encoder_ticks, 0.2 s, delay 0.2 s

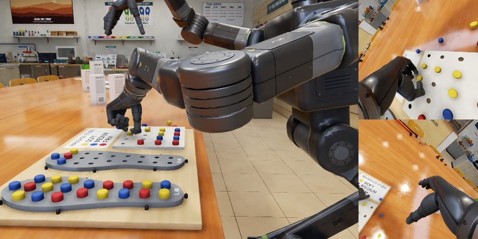R joints 112 27 -64 86 -113 102 -129, 582 -118 323, 0 0 -100, 100 0 0, 96, tips 15 -12 123, 21 106 124, 4 106 125, -13 107 122, -28 104 102. L joints 79 38 -75 105 59 -63 27, 533 67 23, 0 1 -100, -76 64 0, 11, tips 17 -28 106, 17 -65 108, 6 -43 74, -10 -40 66, -21 -39 59. Torso joints 180. Camera 346 770 230, 6 -97 -22, -100 -6 1
3327,2352,1322,3023,761,3209,586,96,15,-12,123,21,106,124,4,106,125,-13,107,122,-28,104,102,2951,2478,1197,3246,2717,1329,2359,11,17,-28,106,17,-65,108,6,-43,74,-10,-40,66,-21,-39,59,180

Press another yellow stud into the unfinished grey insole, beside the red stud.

3326,2352,1322,3023,761,3209,586,96,15,-12,123,21,106,124,4,106,125,-13,107,122,-28,104,102,2944,2477,1195,3242,2710,1336,2357,11,17,-29,107,17,-65,108,6,-44,74,-10,-40,66,-22,-39,59,180
